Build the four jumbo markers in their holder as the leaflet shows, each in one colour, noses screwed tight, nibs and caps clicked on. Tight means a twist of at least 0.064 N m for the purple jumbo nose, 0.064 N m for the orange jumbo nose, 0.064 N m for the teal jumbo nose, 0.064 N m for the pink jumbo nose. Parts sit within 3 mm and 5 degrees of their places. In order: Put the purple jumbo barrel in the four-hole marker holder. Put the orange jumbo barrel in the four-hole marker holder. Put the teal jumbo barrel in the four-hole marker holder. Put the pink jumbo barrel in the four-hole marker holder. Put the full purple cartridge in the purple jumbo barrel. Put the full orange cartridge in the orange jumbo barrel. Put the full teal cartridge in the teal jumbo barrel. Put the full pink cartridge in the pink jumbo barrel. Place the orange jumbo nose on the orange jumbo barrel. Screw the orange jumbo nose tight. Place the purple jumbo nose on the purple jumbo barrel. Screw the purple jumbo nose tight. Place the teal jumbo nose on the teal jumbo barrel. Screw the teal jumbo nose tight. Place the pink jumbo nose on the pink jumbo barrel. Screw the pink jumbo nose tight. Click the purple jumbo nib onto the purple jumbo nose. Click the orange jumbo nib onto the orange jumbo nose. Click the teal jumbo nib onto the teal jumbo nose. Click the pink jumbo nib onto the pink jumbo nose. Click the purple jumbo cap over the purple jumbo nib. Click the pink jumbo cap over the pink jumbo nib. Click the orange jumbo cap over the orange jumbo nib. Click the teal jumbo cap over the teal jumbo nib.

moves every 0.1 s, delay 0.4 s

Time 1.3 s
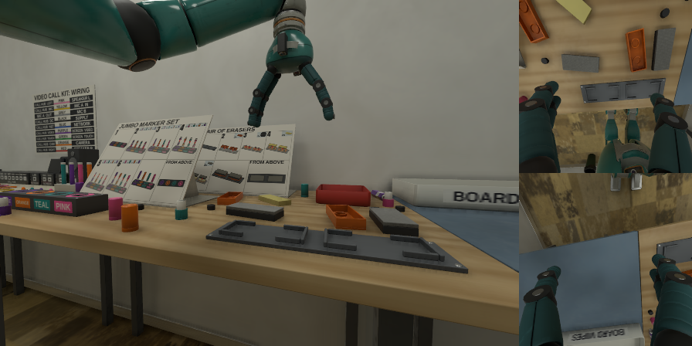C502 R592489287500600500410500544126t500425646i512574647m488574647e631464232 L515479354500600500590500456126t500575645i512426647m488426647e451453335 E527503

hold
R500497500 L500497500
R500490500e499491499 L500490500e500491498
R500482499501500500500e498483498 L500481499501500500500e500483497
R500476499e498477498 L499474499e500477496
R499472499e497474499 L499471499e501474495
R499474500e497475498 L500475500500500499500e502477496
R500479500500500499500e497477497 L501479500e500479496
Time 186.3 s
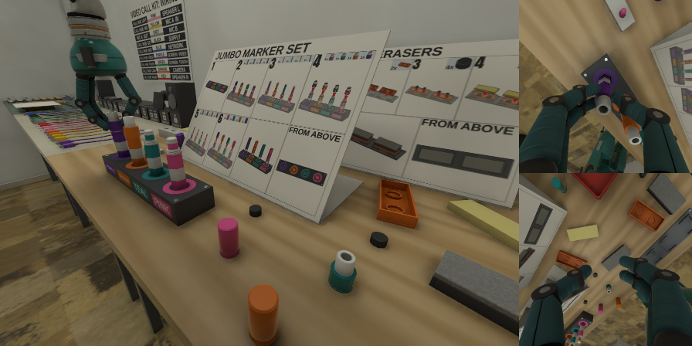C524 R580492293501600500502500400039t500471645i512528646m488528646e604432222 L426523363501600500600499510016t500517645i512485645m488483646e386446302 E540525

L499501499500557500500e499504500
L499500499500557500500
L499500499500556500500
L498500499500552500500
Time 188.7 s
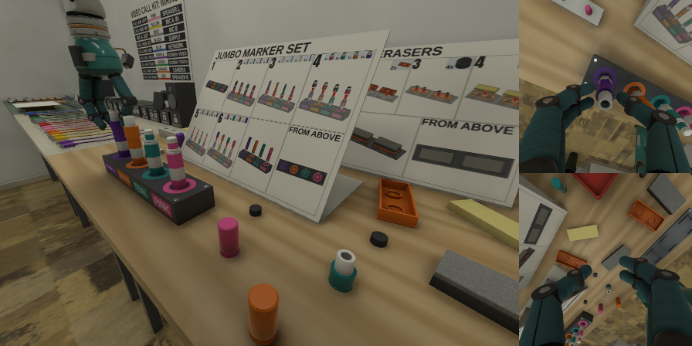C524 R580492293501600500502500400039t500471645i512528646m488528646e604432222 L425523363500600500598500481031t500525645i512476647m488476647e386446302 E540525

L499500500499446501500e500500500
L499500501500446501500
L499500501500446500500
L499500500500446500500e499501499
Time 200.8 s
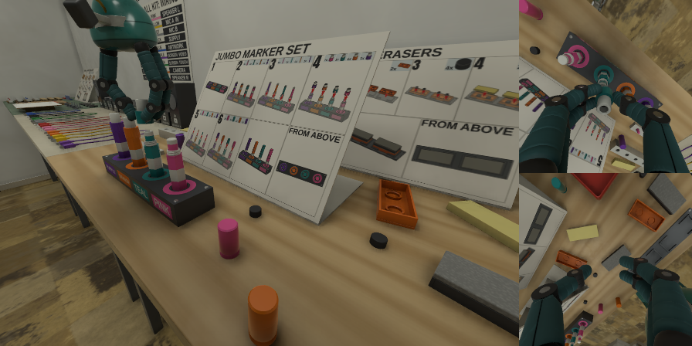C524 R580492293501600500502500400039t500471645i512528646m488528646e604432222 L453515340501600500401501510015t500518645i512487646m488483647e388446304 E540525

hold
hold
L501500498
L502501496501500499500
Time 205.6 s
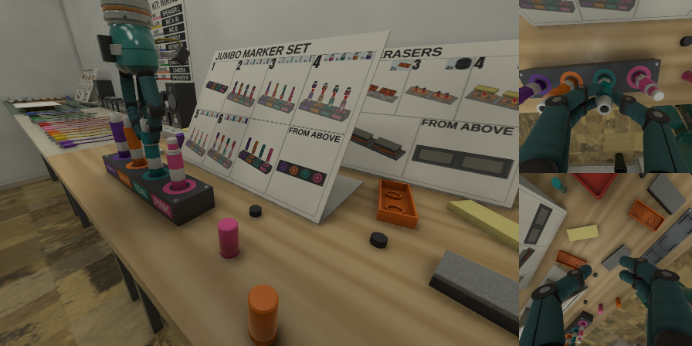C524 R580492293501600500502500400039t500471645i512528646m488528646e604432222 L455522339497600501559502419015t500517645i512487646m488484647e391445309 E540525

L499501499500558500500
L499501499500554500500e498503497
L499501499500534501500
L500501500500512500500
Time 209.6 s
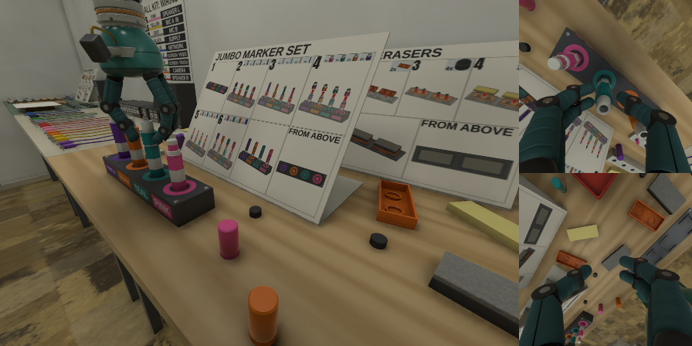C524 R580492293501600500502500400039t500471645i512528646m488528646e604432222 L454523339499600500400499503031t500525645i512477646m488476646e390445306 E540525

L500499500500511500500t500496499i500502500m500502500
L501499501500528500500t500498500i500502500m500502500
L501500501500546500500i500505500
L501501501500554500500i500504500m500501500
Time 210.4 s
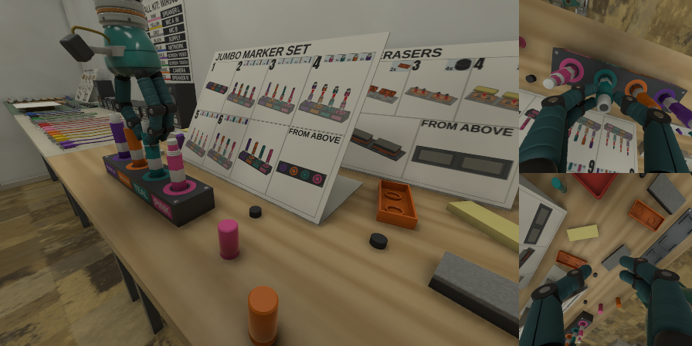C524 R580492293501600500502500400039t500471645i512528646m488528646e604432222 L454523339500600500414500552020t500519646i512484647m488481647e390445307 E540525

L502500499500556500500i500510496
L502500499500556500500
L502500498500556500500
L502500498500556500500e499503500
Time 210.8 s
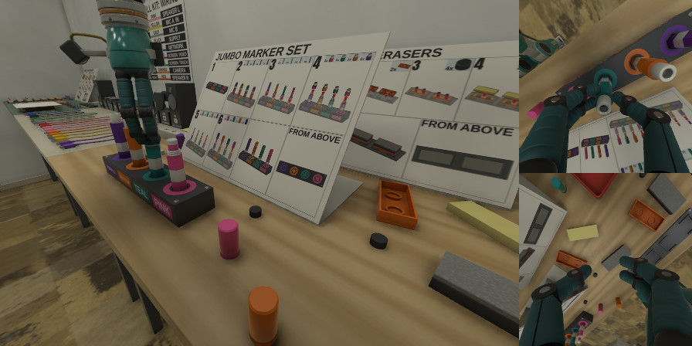C524 R580492293501600500502500400039t500471645i512528646m488528646e604432222 L455523340499600500482500598017t500518645i512485646m488482646e390445307 E540525

L502500498500556500500
L502500497499556500500
L501500497499556500500
L500500497500556500500
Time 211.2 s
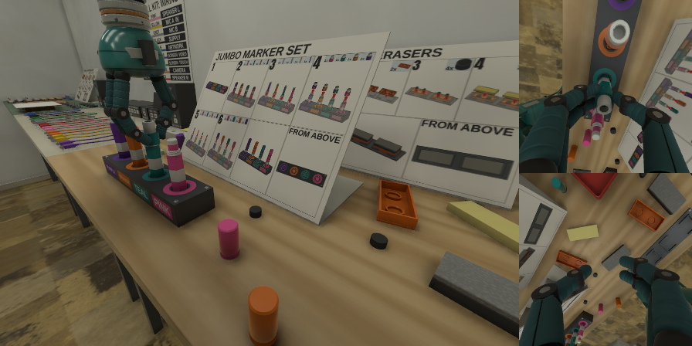C524 R580492293501600500502500400039t500471645i512528646m488528646e604432222 L455523340499600500562500579015t500517645i512486646m488483646e391445308 E540525

L500500497500555499500
L500500497499555500500
L499500497499556500500e498503499
L499500498499556500500
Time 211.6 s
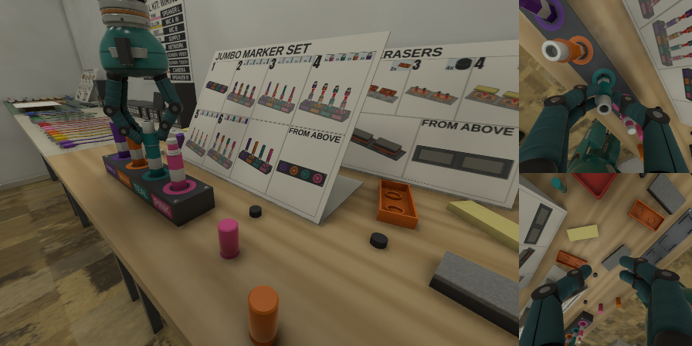C524 R580492293501600500502500400039t500471645i512528646m488528646e604432222 L455523339499600500600501506015t500517645i512486646m488483646e391445308 E540525

L499500498500556500500
L499500498500556500500
L498500498499555500500
L498500499499556500500e497503498
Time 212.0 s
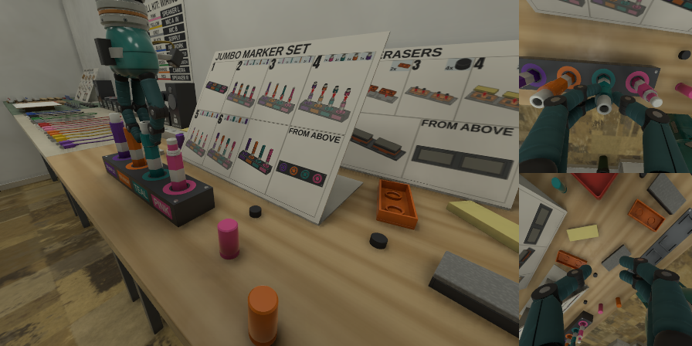C524 R580492293501600500502500400039t500471645i512528646m488528646e604432222 L455523339500600500571500429015t500517645i512486646m488483646e390446307 E540525

L498500500499556500500
L498500501500556500500
L499500500500551500500
L500500500500532500500
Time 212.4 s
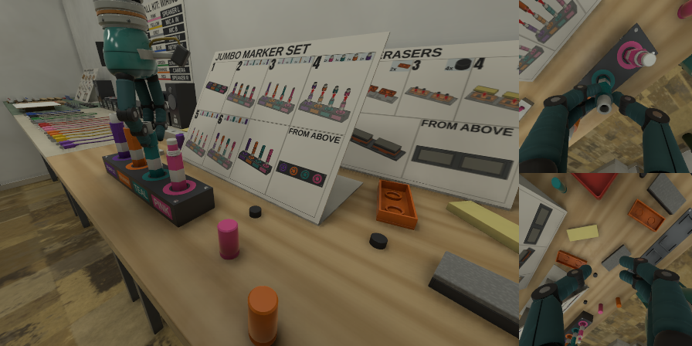C524 R580492293501600500502500400039t500471645i512528646m488528646e604432222 L455523338500600500495500400015t500517645i512486646m488483646e390445307 E540525

L500500500499512500500
Lt500489496i500507498m500510497
Lt500491496i500505498m500508497
L500500500500499500500t500493497i500504499m500506498
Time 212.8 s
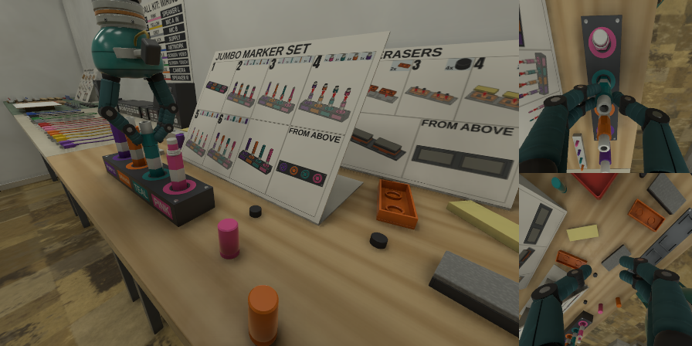C524 R580492293501600500502500400039t500471645i512528646m488528646e604432222 L454523338500600500426500432015t500517645i512486646m488483646e389446306 E540525

L500500500500497500500t500498499i500502499m500502499
L500500500500491500500t500501500i500499500m500499500
L500499500500473500500t500502500i500498500m500498500
L499499500500455500500t500503500i500497500m500497500
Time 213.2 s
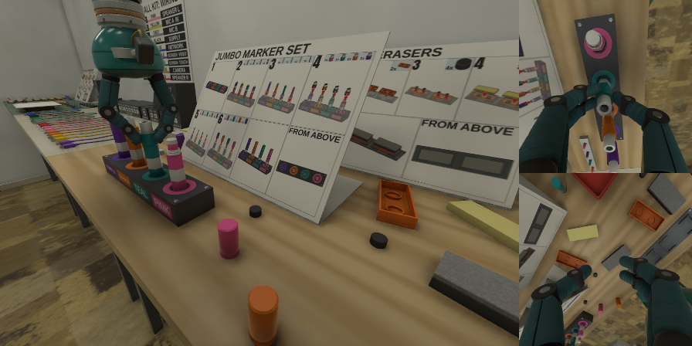C524 R580492293501600500502500400039t500471645i512528646m488528646e604432222 L454523338500600499423499436016t500517645i512486646m488482646e389446306 E540525

L500500500500447500500t500504500i500496500m500497500e498502499
L501500500500445500500t500505500i500493500m500496500
L501500500501445500500i500492500
L501500499500445500500i500495500m500499500
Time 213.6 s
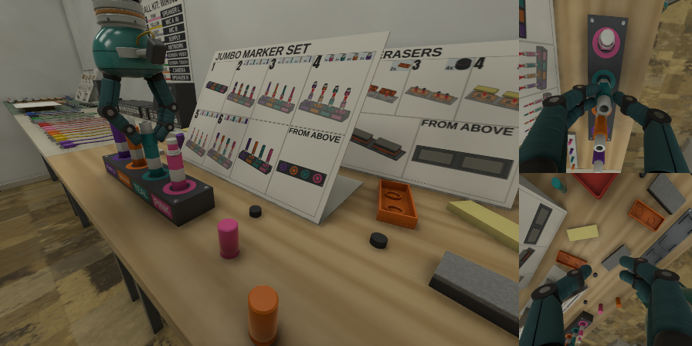C524 R580492293501600500502500400039t500471645i512528646m488528646e604432222 L454523338500600499445500416020t500519645i512484646m488480647e389445306 E540525

L501500500500445500500i500498500
L501499501500445500500
L501499501500445500500e500502501
L500500501500445500500
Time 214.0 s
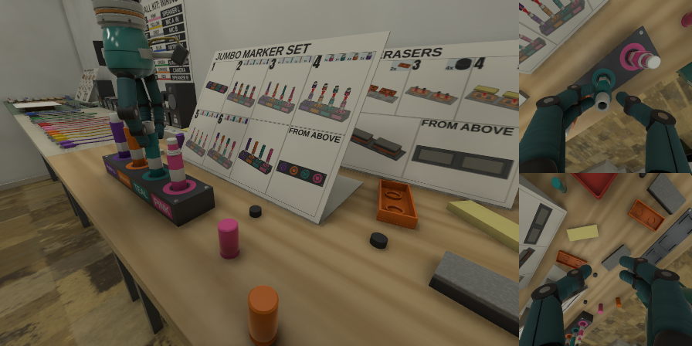C524 R580492293501600500502500400039t500471645i512528646m488528646e604432222 L454523338500600500525500403031t500524645i512477646m488476647e389446306 E540525

L500500501500445500500
L500500500500445500500
L501500500500445500500
L500500500500445500500
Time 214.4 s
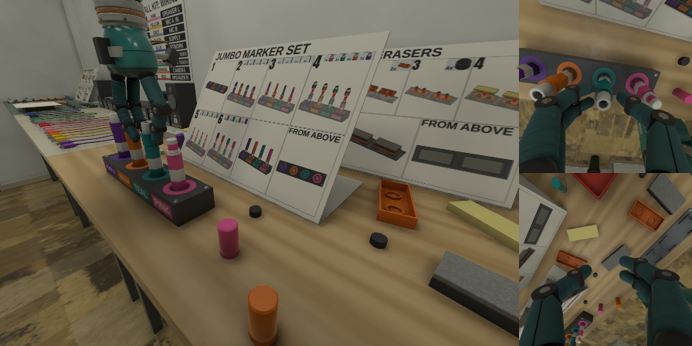C524 R580492293501600500502500400039t500471645i512528646m488528646e604432222 L455523339500600500588500453031t500525645i512476646m488476647e390445307 E540525

L499500501500445500500e499503500
L499500501500445500500
L500500501500445500500
L500501500500449500500
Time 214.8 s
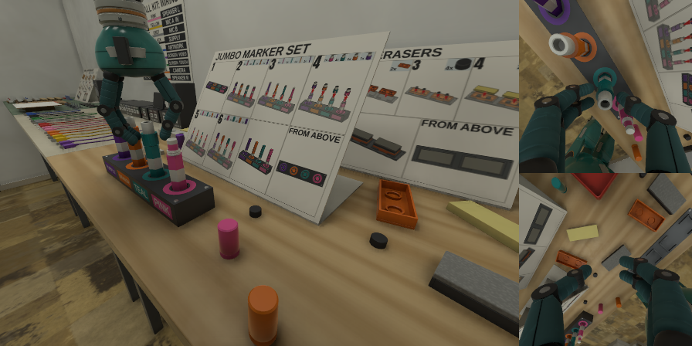C524 R580492293501600500502500400039t500471645i512528646m488528646e604432222 L455523339500600500594500534031t500525645i512476646m488476647e390445307 E540525

L500500500500469500500
L500500500500489500500
hold
hold
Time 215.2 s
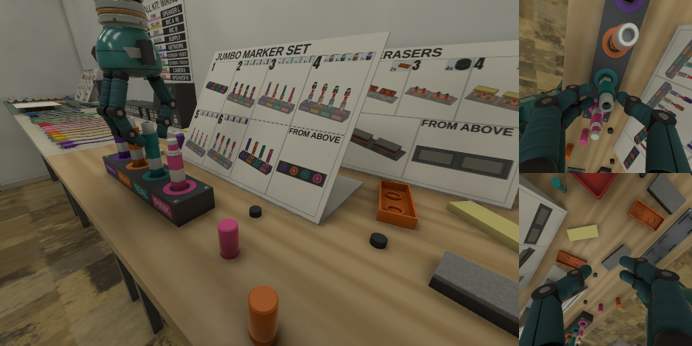C524 R580492293501600500502500400039t500471645i512528646m488528646e604432222 L454523339500600500539500592031t500525645i512476646m488476647e390445307 E540525

L500500500500504500500t500496500i500503500m500504500
L500500500500511500500t500489500i500511500m500512500
L500500500500526500500
L501500500500540500500t500499500i500501500m500502500
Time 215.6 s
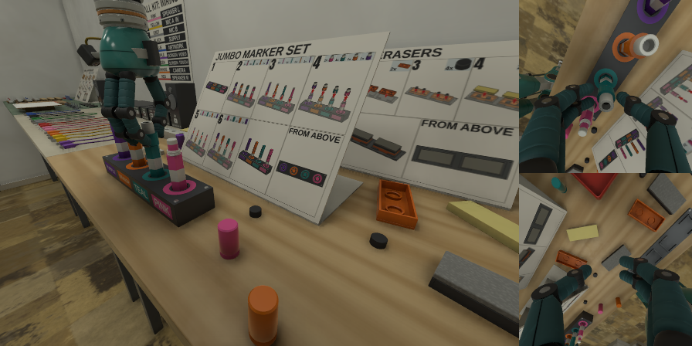C524 R580492293501600500502500400039t500471645i512528646m488528646e604432222 L454523339500600500521500598031t500525645i512476646m488476647e390445307 E540525

L501501500500546500500t500495497i500501499m500503498
L500501500500547500500t500489495i500506497m500507496e499503500
L499500500500548500500t500486494i500510496m500509496
L500500500500548500500
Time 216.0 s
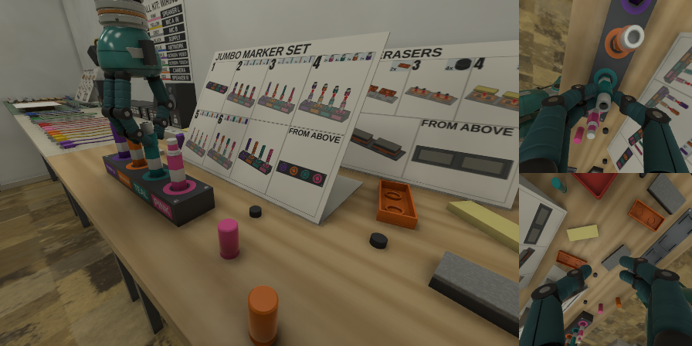C524 R580492293501600500502500400039t500471645i512528646m488528646e604432222 L454523339500600500547500588018t500518646i512482647m488484647e390445307 E540525

L500500499500547500500t500487495i500511497m500509497
L500500498500548499500
L500500498500548499500
L500500499500547500500i500511496
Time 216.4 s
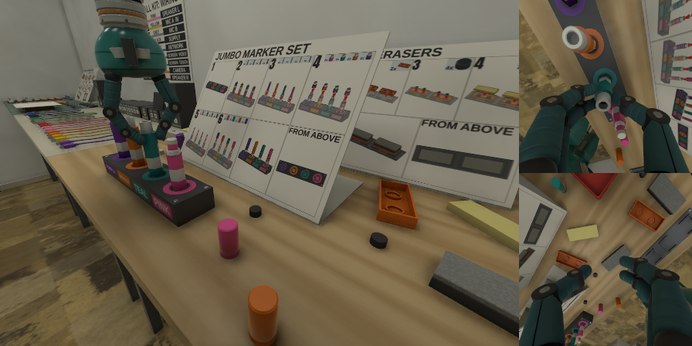C524 R580492293501600500502500400039t500471645i512528646m488528646e604432222 L455523339500600500594500535016t500516644i512482646m488485646e390446307 E540525

L500500499500543500500e499503500
L500500499500538500500
L500500499500536500500
L500500499500536500500
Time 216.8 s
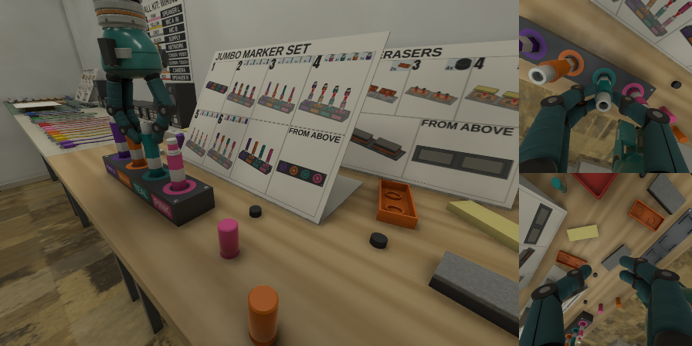C524 R580492293501600500502500400039t500471645i512528646m488528646e604432222 L455523339501600500593499464015t500516644i512482646m488485646e390445306 E540525

L500499499500537500500
L500499500500537499500
L500500500500536499500
L500500499500534500500
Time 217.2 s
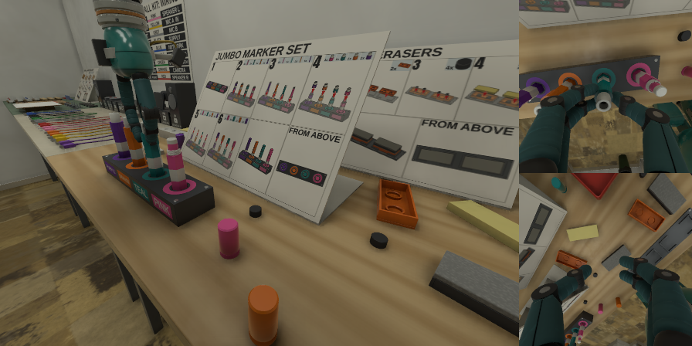C524 R580492293501600500502500400039t500471645i512528646m488528646e604432222 L454523338500600500558500419015t500516644i512482646m488485646e390446307 E540525

L501500500500496500500
Li500515495m500505498
L501500500500492500500
hold
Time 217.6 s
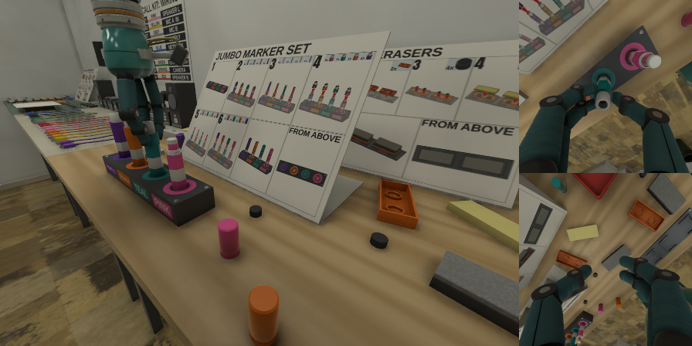C524 R580492293501600500502500400039t500471645i512528646m488528646e604432222 L454523338501600500508500400015t500516644i512481646m488486645e389445306 E540525

hold
R512506497500492500500t500499500i500501500 L500499500t500490496i500512496m500504499
R525512493500483500500 L500497501t500496499i500505499m500501500
R537518490500476500500 L501491501t500501500i500499500m500499500
R544521489500471500500 L502482501t500502500i500498500m500498500
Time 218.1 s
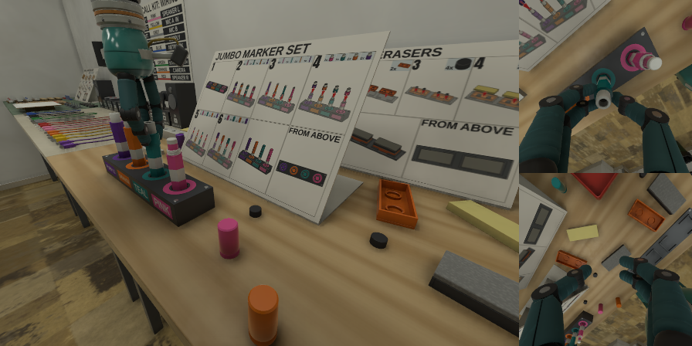C524 R580492293501600500502500400039t500471645i512528646m488528646e604432222 L454523338501600500518500402014t500515644i512481646m488488645e389445306 E540525

R547522488500469500500 L503469501t500503500i500497500m500497500
R547523488500468500500 L503458503t500504500i500496500m500496500
R545523488500468500500 L504452508t500508500i500494500m500491500
R543523488500468500500 L506453515i500497500m500491501
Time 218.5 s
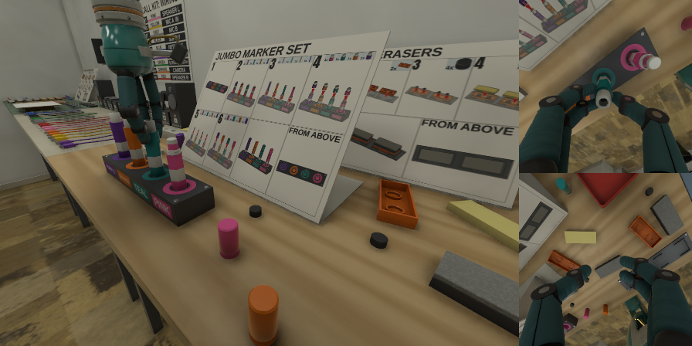C524 R590497291501600500525500403040t500471645i512528646m488528646e608436218 L454522339501600500518500402016t500516645i512480647m488487646e389445306 E540525

R544524488500468500500e507512489 L507464521i500499500m500493501
R545525488500468499500e506513491 L505477523500500501500t500502501m500496501
R544524488500468499500 L503487518
R542524488500468500500 L502493512t500501500
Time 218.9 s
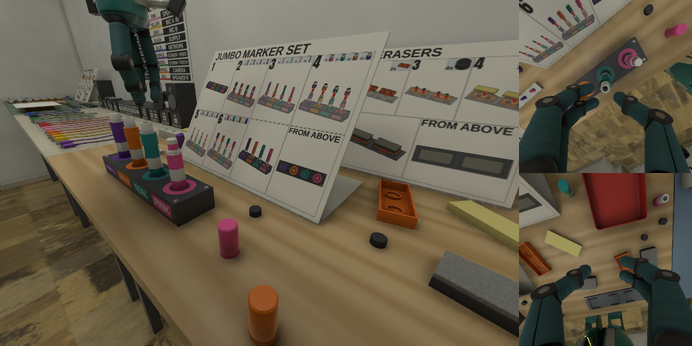C524 R610507286500600500566500425041t500471645i512528646m488528646e614445211 L455505340501600500518500402026t500521645i512475647m488482646e389444305 E540525

R542525487500468500500 L501497506m500499500
R542527487500469500500 L500499502
R539528489500471500500
R533527491501473499500
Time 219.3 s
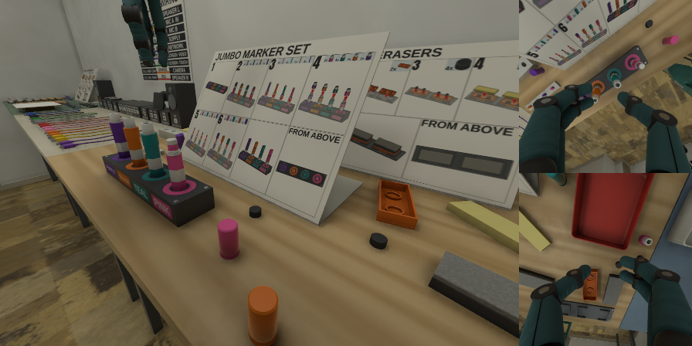C524 R629518280500600500593500464041t500471645i512528646m488528646e617452207 L458493349500600500518500402034t500526646i512474647m488475647e394443310 E540525

R519520495501481499500
R507512497500491499500 L500500500
R501507500
R500506500500499500500
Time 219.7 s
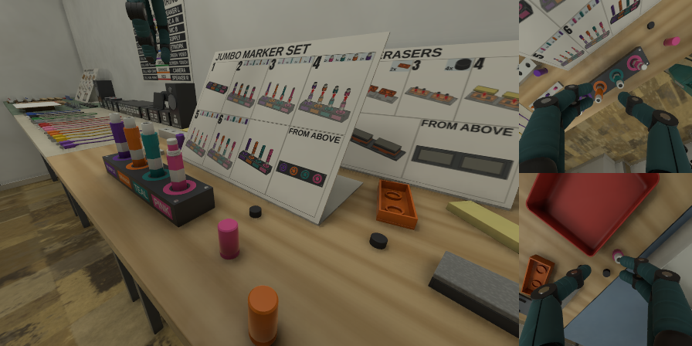C524 R648529275499600499600501510041t500471645i512528646m488528646e618460208 L458492351500600500518500402035t500527645i512474647m488474647e395443311 E540525

R500504500
hold
hold
hold
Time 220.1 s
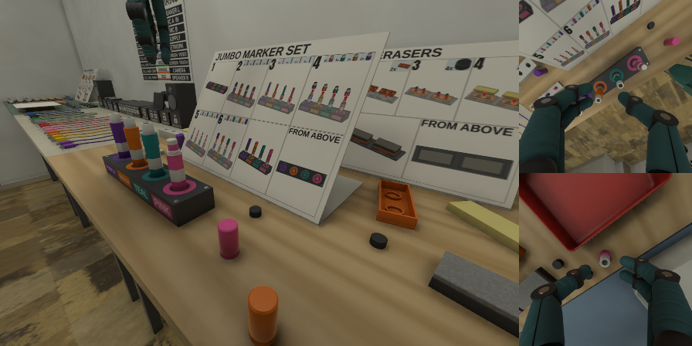C524 R653536273500600500596500528041t500471645i512528646m488528646e618465208 L458492351500600500518500402035t500527645i512474647m488474647e395443311 E540525

hold
R500498500500508500500
R499496500500517500500
R498494500500525500500
R498495500500530500500
R498497500500532500500
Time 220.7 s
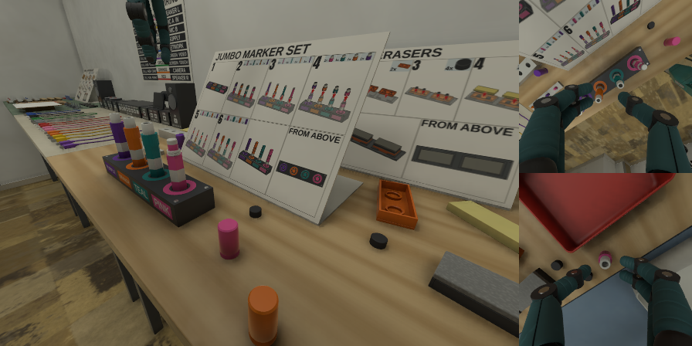C524 R653537273500600500596500528041t500471645i512528646m488528646e618465208 L458492351500600500518500402035t500527645i512474647m488474647e395443311 E540525

R498500499499532500500
R499503500500527500500
R500504500500520500500
R500505500500511500500
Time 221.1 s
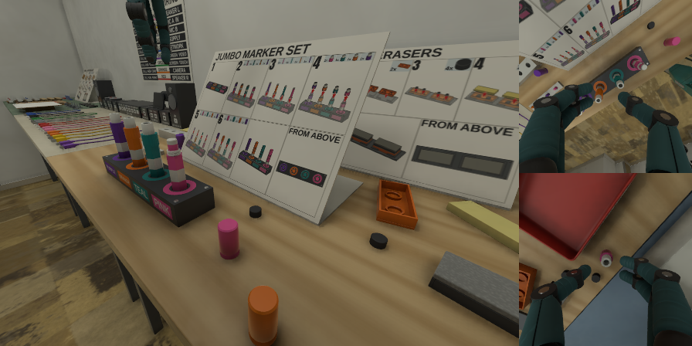C524 R652535273500600500600500493041t500471645i512528646m488528646e618464208 L458492351500600500518500402035t500527645i512474647m488474647e395443311 E540525

R500505500
hold
hold
hold
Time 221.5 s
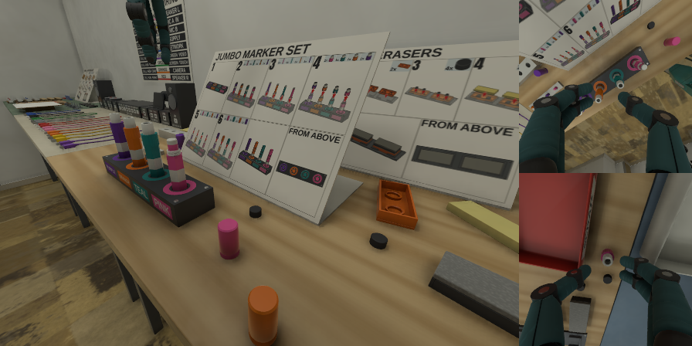C524 R652535273500600500589500454041t500471645i512528646m488528646e618464208 L458492351500600500518500402035t500527645i512474647m488474647e395443311 E540525

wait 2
R500497500500489500500e500495501
R500494500500477500500
R500491500500467500500
R501491500500460500500
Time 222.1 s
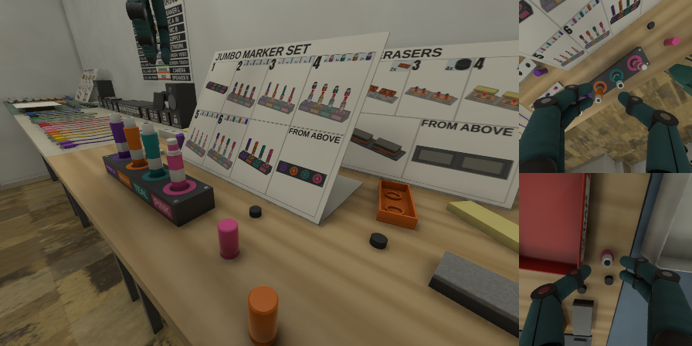C524 R652537273500600500588500452041t500471645i512528646m488528646e618464208 L458492351500600500518500402035t500527645i512474647m488474647e395443311 E540525

R501499499500457500500
R500509498500458500500
R500515500500464500500
R501517501500471500500
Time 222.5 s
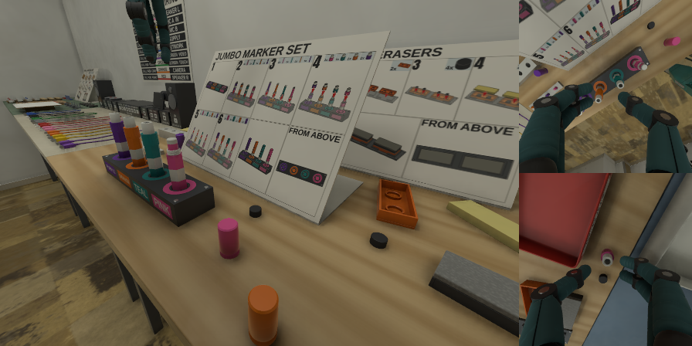C524 R652534273500600500598500481041t500471645i512528646m488528646e618463208 L458492351500600500518500402035t500527645i512474647m488474647e395443311 E540525

R500520501500483500500
R500520501
R500517500
R500513500
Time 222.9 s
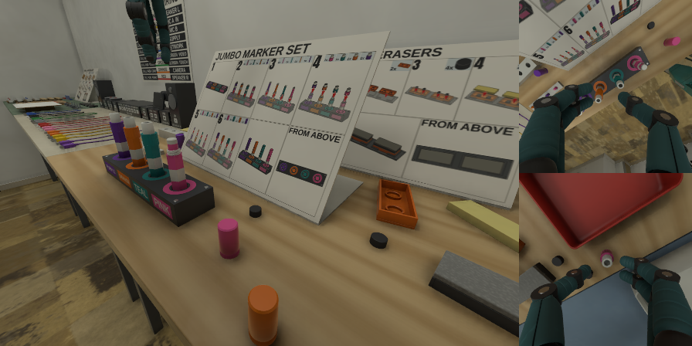C524 R652537273500600500592500540041t500471645i512528646m488528646e619465207 L458492351500600500518500402035t500527645i512474647m488474647e395443311 E540525

R500509499
R500506499
hold
hold
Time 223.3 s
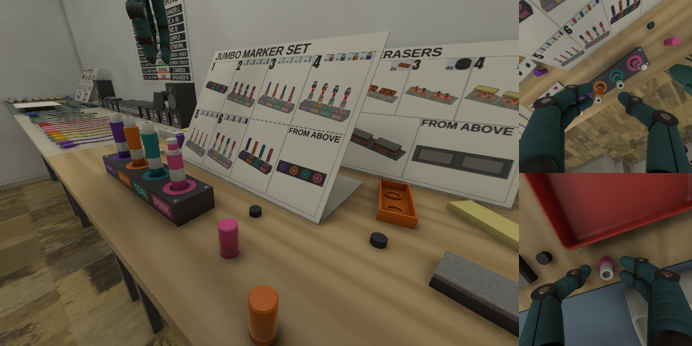C524 R652545273500600500584500554041t500471645i512528646m488528646e618469209 L458492351500600500518500402035t500527645i512474647m488474647e395443311 E540525

hold
R500500500
hold
hold
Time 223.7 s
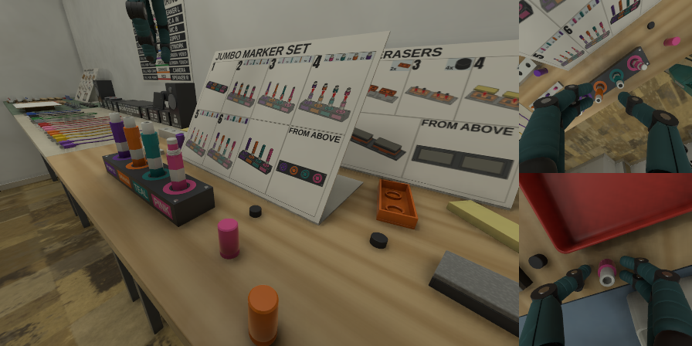C524 R652548273500600500585500553041t500471645i512528646m488528646e618471209 L458492351500600500518500402035t500527645i512474647m488474647e395443311 E540525

Rt500508500i500492500m500492500
Rt500512500i500489500m500489500
Rt500512500i500489500m500489500
Rt500511500i500489500m500489500
Rt500503499i500498500m500498500
Rt500506497i500497498m500495498
Rt500510495i500495497m500492496
Rt500509496
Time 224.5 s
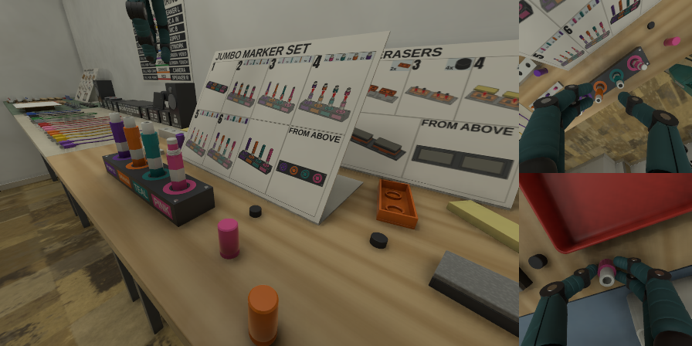C524 R652548273500600500585500553019t500482646i512518646m488518647e618471209 L458492351500600500518500402035t500527645i512474647m488474647e395443311 E540525

R500497500t500510496i500492498m500490497
R499492500
R498483501
R496474502t500508497i500494498m500492497
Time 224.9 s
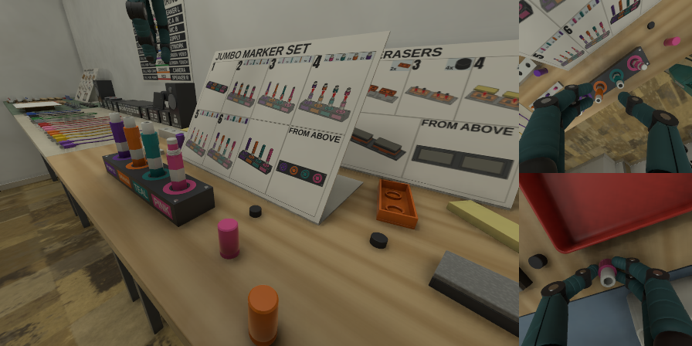C524 R652548273500600500585500553017t500483645i512517646m488517646e618471209 L458492351500600500518500402035t500527645i512474647m488474647e395443311 E540525

R489468504
R481467506
R472471509e500479498
R465475510
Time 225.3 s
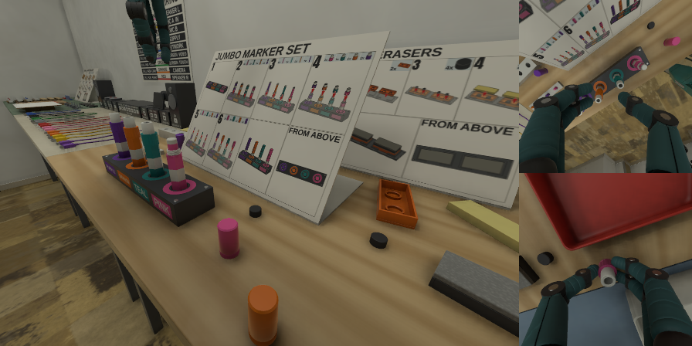C524 R652542273500600500585500553016t500483645i512516646m488517647e618469208 L458492351500600500518500402035t500527645i512474647m488474647e395443311 E540525

R461479512
R460482512
R463486511
R469491509
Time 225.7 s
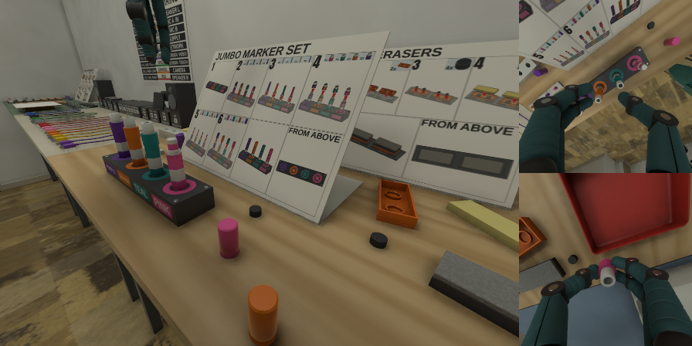C524 R642529276501600500585499553016t500483645i512516646m488517646e619460206 L458492351500600500518500402035t500527645i512474647m488474647e395443311 E540525

R477495507
R484496505
R491497503
hold
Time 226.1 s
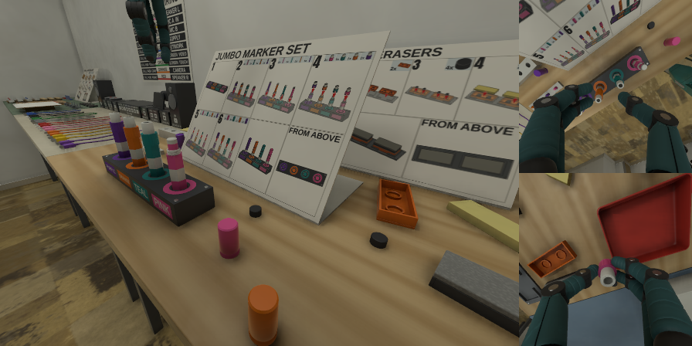C524 R625522281501600500585499553016t500483645i512516646m488517646e618455207 L458492351500600500518500402035t500527645i512474647m488474647e395443311 E540525

hold
R500500500
hold
B499501500
